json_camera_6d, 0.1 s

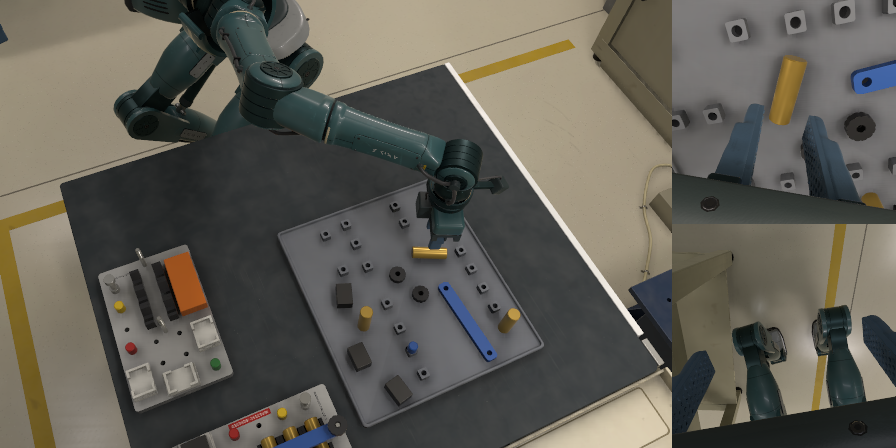R -634 -373 1122, -4 51 86, -63 -68 37, 110. L 174 18 1099, -4 50 86, 0 86 -50, 30. Base. Camera 1034, 4 -50 -86
{"right": {"position": [-0.634, -0.373, 1.122], "rotation": [-0.772, 0.531, -0.349, -0.634, -0.680, 0.368], "gripper": 0.110}, "left": {"position": [0.174, 0.018, 1.099], "rotation": [0.999, 0.024, 0.035, -0.003, 0.864, -0.503], "gripper": 0.030}, "base": [0.000, 0.000, 0.000]}

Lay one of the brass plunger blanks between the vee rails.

{"right": {"position": [-0.634, -0.373, 1.122], "rotation": [-0.772, 0.531, -0.349, -0.634, -0.681, 0.367], "gripper": 0.110}, "left": {"position": [0.173, 0.025, 1.113], "rotation": [0.999, 0.019, 0.034, 0.001, 0.864, -0.504], "gripper": 0.030}, "base": [0.000, 0.000, 0.000]}
